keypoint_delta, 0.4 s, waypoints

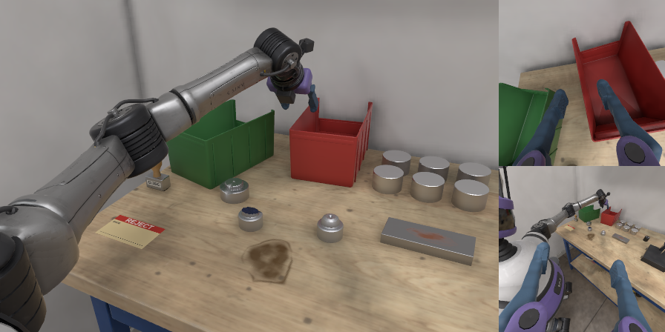R 97 69 0, -26 36 90, 95 26 17, 100. L 101 327 947, 27 71 65, 92 0 -38, 50. Camera 492, -2 46 89, 100 4 0

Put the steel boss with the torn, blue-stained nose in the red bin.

R500500500 L499559500499499502498499501
